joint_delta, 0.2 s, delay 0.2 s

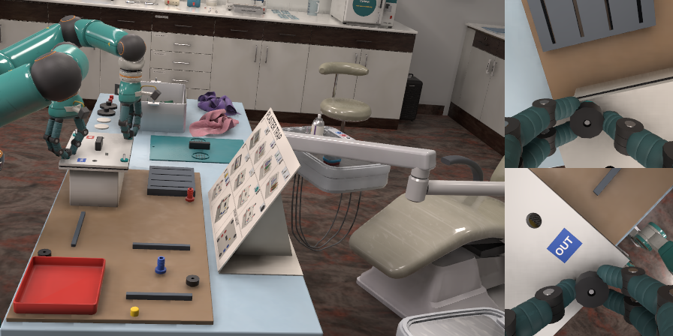R joints 139 38 -81 110 -63 82 56, 333 51 151, 0 -1 -100, -71 -70 1, 15, tips 0 -17 144, 12 15 146, -12 17 146. L joints 128 77 -86 107 -68 91 -49, 473 219 151, -1 1 -100, -27 -96 0, 16, tips 0 17 144, 12 -15 146, -12 -15 146. Torso joints 406. Base. Camera 571 -1431 720, 14 92 -37, 99 -11 10

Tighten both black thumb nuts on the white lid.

R577509414502555428983485t500527486i500479491m500476489 L472502542507490515037485t500473485i500523489m500522491 T499
